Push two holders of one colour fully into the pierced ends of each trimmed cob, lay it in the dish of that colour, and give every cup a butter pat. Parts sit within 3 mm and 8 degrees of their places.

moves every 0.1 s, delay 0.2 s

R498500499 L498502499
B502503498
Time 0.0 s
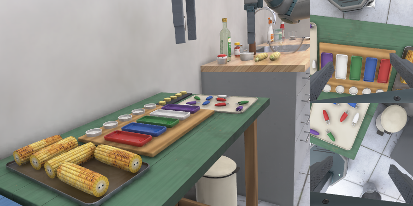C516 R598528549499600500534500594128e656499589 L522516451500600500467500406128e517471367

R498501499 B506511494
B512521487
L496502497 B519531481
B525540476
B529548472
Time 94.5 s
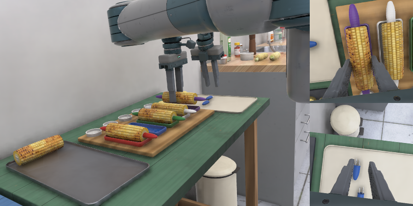C516 R557571551515597521580500440033e630495546 L514573507501600501444501417044e486501426

hold
hold
L501501499
L501504499
L501508499
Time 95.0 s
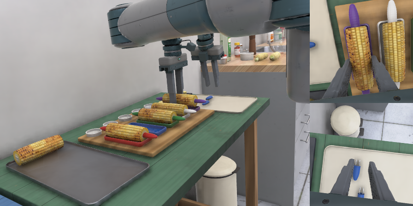C516 R557571551515597521580501440033e630495546 L514575507501600501444501417044e486502426

L501509499
L500507499
L500504498500500500514
L500501498500500500513
L500499498
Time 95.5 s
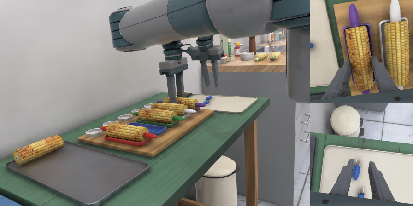C516 R557571551515597521580501440033e630495546 L514578508501600501444501417049e486504426

L500492498
R499499498500500500504 L500484498
R495504495 L499472497
R490509491500500500497 L495466494500498500500
R486514487 L481468485500493500500
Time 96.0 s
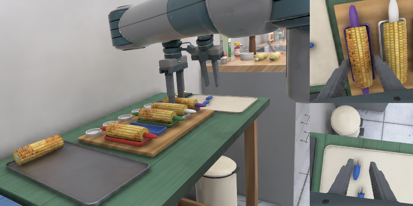C516 R557571551515597521580501440037e630495546 L514576507501600500444501417057e486503426

R484515487 L466476474500487500503
R488510490 L449486464500480500500
R494504494501500500500 L439494458500476500500
R499500497 L433498455500474500500
L432499454499473500495
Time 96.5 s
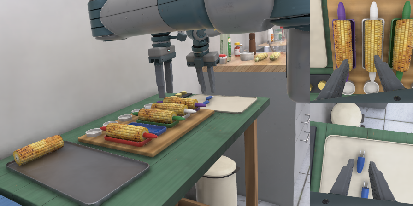C516 R551577547515597521580501440035e623498547 L501565498500600501459501409057e477496418

L431500454499473500500
L430501454499473499500
L430502454500473500500
L430503453500473500500
L431504453500473500500
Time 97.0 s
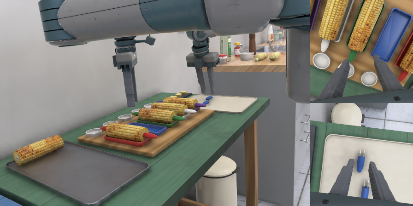C516 R551577547515596522580501440035e623498547 L472565477501600501499501400055e458496395

L431505453499473500500
L432506452499473500500
L432506451499473500500
L431506452500473500500
L431505453500473500500
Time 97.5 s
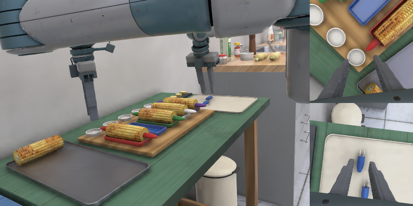C516 R551577547515596522580501440035e623498547 L442568456501600501539500408055e448497373

L433505455500474501500
L438505456500476501500
L451504465500481501500
L466503475500486501500
L482501487
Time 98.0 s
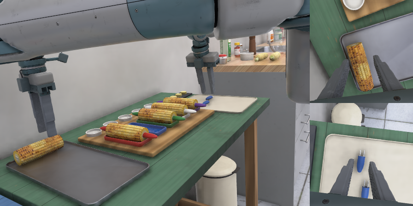C516 R551577547515596522580501440035e623498547 L414571435500600501571500430055e444499356

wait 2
L501499499500500500500
hold
R500500499 L501501499
R501506500500501500500 L501509499
R503513502500501500490 L502518499
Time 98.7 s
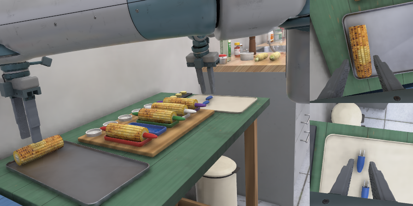C516 R551577547515596522580501440035e623498547 L408571430500600501578501437055e444500353

R503517502500501500500 L502524499500499500500
R501516501e495505500 L502525499
R500511499e495503500 L502519499
R500506499e496501501 L501513499
R501503499 L501506499
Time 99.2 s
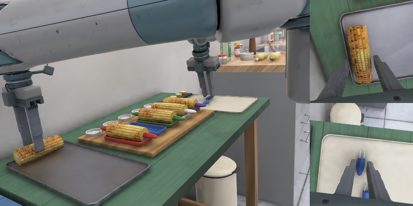C516 R552582548515596521579501439025e623500547 L408579430500600501578500437055e444503353

R501501499500500500476 L500502499500500500460
L500498499500500500460
L500499499500500500460
L501499499500500500490
L501499499500500500490
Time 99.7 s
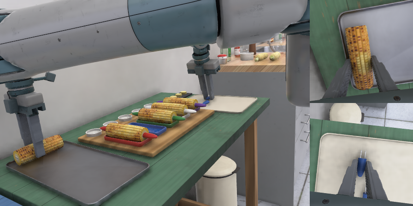C516 R552584548515596521579501439018e623500547 L408582430500600501578500438044e444506353

L501499499500500500490
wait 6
L501499500
hold
hold
hold
R499491497500499500500 L503492500500501500500
R496483492500497500500 L507483503500504500500
R487471479500488500500 L520470512500512500500
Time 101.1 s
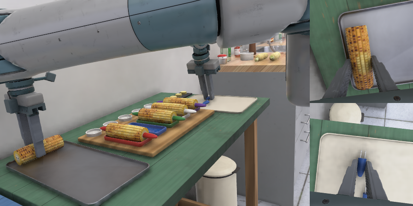C516 R552584548516596521579501439018e623500547 L408582431500600500578500438044e444506354

R477464463500479500500 L534461522501520500500
R466458447500468500500 L549458535500530500500
R459458436500461500500e456480500 L558461544500536500500
R455464430500457500500 L565474549500539500500
R454472429500456499500 L568486550500540500500
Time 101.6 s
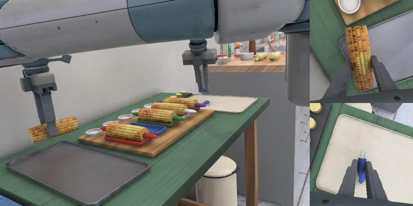C516 R543571534509596525593501464018e618496547 L420569440500600501559500419044e445500357

R454482428499456499500 L567494550500541499500
R453491426499456499500e436493490 L566496550500541499500
R452497425499456500500e433496485 L566497550500541499500
R450499425499456500500e432497481 L566498550501540500500
R448499430499457501500e435500477 L565499549501539500500
